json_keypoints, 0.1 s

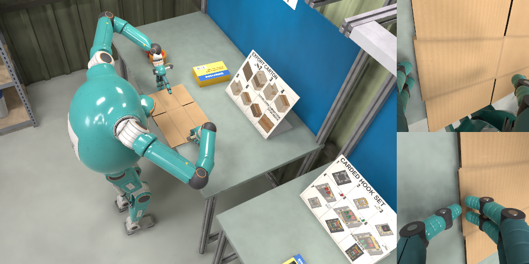R 367 -151 20, -2 48 -87, -4 87 49, 4, tips 0 -11 145, 12 11 146, -12 11 146. L 351 219 56, 2 -53 -85, 4 -85 53, 126, tips 0 75 145, 12 -74 147, -12 -74 146. Base. Camera -226 -1187 1571, 32 54 -78, 89 -44 6
{"right": {"points": [370.1, -209.4, 125.4, 367.8, -161.8, 14.6, 366.8, -140.8, 26.3], "thumb": [0.0, -10.7, 145.2], "index": [11.5, 10.6, 146.3], "middle": [-11.5, 10.5, 146.3]}, "left": {"points": [348.5, 282.3, 157.3, 353.9, 156.9, 94.3, 348.4, 280.6, 16.8], "thumb": [0.0, 74.7, 145.4], "index": [11.5, -74.0, 146.6], "middle": [-11.5, -74.0, 146.5]}, "base": [0.0, 0.0, 0.000]}

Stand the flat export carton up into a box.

{"right": {"points": [370.3, -208.9, 124.7, 368.1, -161.9, 13.6, 367.0, -139.7, 25.9], "thumb": [0.0, -11.9, 145.1], "index": [11.5, 10.5, 146.5], "middle": [-11.5, 10.5, 146.5]}, "left": {"points": [349.1, 280.2, 157.3, 354.5, 154.7, 94.3, 349.0, 278.4, 16.8], "thumb": [0.0, 75.2, 145.1], "index": [11.5, -73.1, 146.4], "middle": [-11.5, -73.9, 146.5]}, "base": [-0.1, 0.0, 0.000]}
